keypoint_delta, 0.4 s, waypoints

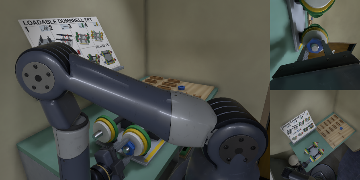R -41 432 536, 55 0 84, -28 -94 19, 46. Base. Camera 517, -1 37 93, 100 3 0

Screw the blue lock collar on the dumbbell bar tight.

R500498499504516497496488504 B500500500
